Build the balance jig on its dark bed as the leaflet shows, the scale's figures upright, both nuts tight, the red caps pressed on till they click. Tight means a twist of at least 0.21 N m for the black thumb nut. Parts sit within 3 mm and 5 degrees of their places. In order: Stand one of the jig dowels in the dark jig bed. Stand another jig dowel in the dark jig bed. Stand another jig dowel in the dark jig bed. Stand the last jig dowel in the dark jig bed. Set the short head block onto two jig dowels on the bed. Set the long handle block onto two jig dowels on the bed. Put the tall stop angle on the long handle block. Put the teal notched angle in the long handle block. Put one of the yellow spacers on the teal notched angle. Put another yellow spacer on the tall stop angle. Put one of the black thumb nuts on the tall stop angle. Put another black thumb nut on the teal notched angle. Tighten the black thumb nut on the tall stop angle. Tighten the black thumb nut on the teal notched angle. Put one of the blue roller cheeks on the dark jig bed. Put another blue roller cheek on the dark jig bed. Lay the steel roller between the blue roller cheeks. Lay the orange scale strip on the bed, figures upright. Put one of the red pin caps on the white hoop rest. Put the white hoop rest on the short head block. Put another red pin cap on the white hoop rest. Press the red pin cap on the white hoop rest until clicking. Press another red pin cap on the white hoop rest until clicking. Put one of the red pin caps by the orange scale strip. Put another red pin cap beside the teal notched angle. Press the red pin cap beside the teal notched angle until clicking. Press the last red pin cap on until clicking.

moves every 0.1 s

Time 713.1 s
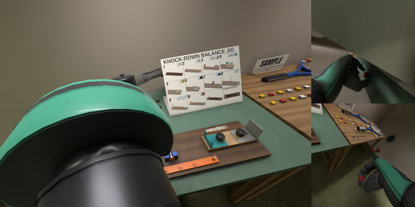C538 R601576230500600500582500557010t515533624i524557626m506559625r490541561l479540555e577540131 L544610423536583542409521536014t514474624i515432625m506457574r490460566l479461560e460557347 E566536

Lt502489498i502511497m500500497r500500497l501500497
Lt503487497i502513496
L501500499t502490498i501509498m500500497r500500497
Lt501497500i500503500m500500497r500500497l501500497
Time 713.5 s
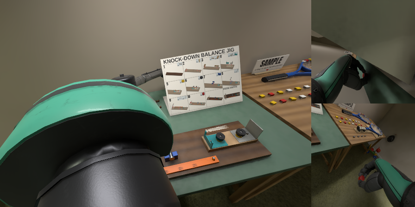C538 R601576230500600500582500557010t515533624i524557626m506559625r490541561l479540555e577540131 L544611422536583542409521536002t515466623i517441623m506457571r490460563l479461557e460557346 E566536

L500499500t500501501i499499501m500500497
Lt500499500i500501500m500500497r500500497
Li500503500m500500497r500499497l500499498
Lt500497499m500500497
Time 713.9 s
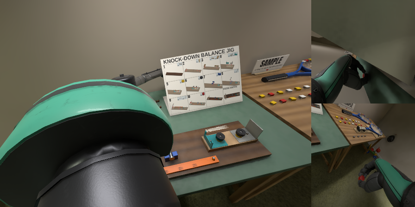C538 R601576230500600500582500557010t515533624i524557626m506559625r490541561l479540555e577540131 L544611423536583542409521536003t515467623i516440624m506456567r490460560l479461554e460557346 E566536

Lm500499498
Lt500496499i500504499r499499499l500499499
hold
Lt500497500i500503499
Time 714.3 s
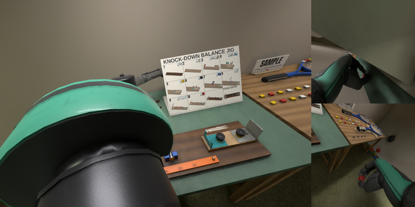C538 R601576230500600500582500557010t515533624i524557626m506559625r490541561l479540555e577540131 L544611423536583542409521536003t515466623i516441625m507456565r490459558l479459553e460557346 E566536

Lt500499500i500501500r501500500
Lt500501500i500499500l500501501
Lt500502500i500498500
Lt500502500i500498500
